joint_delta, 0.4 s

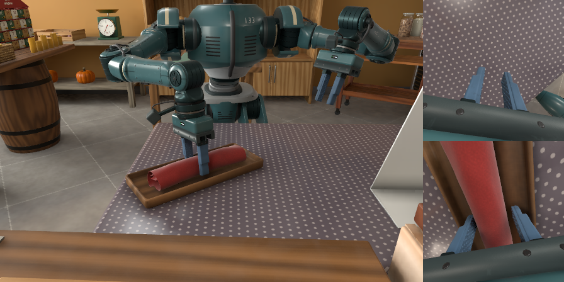R joints 80 26 -79 70 -102 87 -76, 590 -147 25, 10 6 -99, -87 -47 -12, 58. L joints 74 57 -58 112 92 -91 -9, 450 210 132, 16 -30 -94, -88 -48 0, 28. Torso joints 228. Base. Camera 1249 -162 386, -91 7 -41, 8 100 -1

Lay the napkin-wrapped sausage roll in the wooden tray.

R547529521558531561528500 B500500500
